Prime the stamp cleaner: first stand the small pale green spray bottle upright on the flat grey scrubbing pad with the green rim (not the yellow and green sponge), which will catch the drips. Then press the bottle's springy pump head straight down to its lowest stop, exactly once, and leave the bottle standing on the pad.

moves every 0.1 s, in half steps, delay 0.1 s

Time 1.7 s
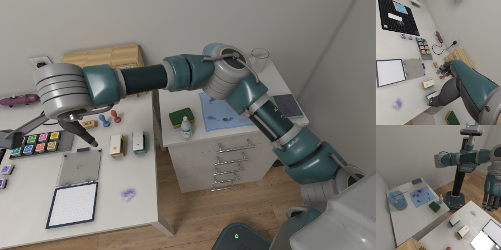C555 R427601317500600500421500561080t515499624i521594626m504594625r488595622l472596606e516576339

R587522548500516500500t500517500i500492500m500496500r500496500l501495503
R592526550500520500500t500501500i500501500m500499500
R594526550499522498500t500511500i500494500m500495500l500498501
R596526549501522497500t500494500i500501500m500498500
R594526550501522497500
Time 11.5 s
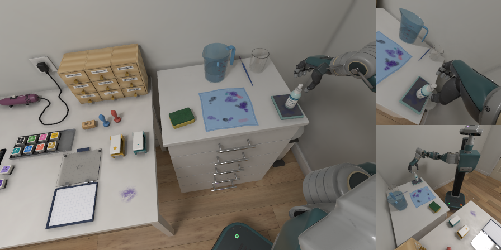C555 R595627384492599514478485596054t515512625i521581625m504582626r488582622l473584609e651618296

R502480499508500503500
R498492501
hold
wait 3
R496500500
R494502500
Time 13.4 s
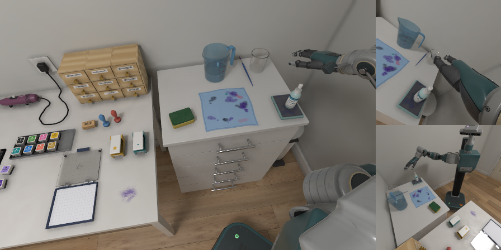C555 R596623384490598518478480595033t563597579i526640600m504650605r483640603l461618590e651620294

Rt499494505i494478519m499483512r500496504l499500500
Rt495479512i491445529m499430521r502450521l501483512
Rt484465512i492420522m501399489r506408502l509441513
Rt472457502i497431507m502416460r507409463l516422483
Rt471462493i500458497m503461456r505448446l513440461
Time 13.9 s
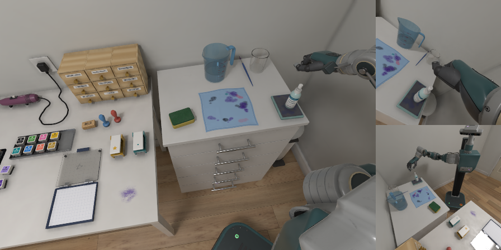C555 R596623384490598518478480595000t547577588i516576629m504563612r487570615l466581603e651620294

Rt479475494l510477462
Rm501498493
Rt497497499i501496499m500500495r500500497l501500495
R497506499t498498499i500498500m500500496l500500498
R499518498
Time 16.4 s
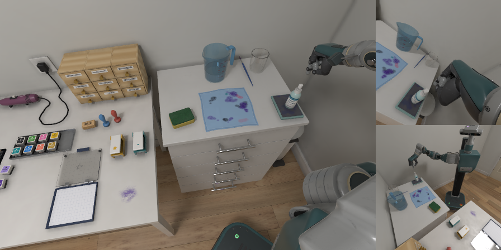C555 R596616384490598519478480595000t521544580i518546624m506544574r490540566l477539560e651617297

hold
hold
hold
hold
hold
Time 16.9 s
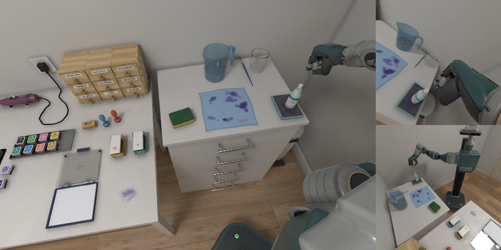C555 R596616384490598519478480595000t521544580i518548625m506544574r490540566l477539560e651617297

hold
hold
hold
hold
hold
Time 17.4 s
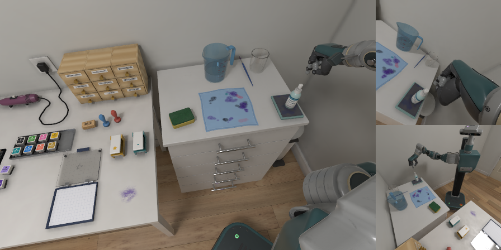C555 R596616384490598519478480595000t521544580i518548625m506544574r490540566l477539560e651617297

done
